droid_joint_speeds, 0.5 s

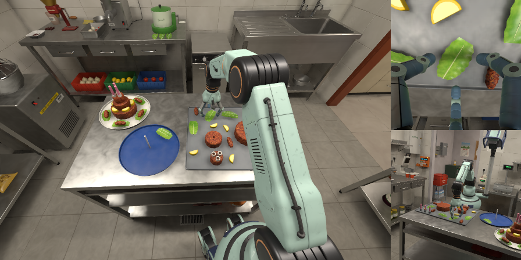R joints 9 43 71 1 58 -53, 591 -96 897, 0 0 -100, 73 68 0, 73, tips 0 -45 147, 38 22 147, -38 22 146. Torso joints 255. Base. Head -20 52. Camera 45 185 1497, 59 -21 -78, -34 -94 0

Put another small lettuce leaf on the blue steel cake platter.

[-0.01, 0.05, 0.01, 0.00, -0.06, 0.01, 0.48, 0.000, 0.000, 0.000, 0.000, 0.000, 0.000, 0.000, 0.000, 0.000, 0.000, 0.000, 0.000, 0.000, 0.00, 0.00]
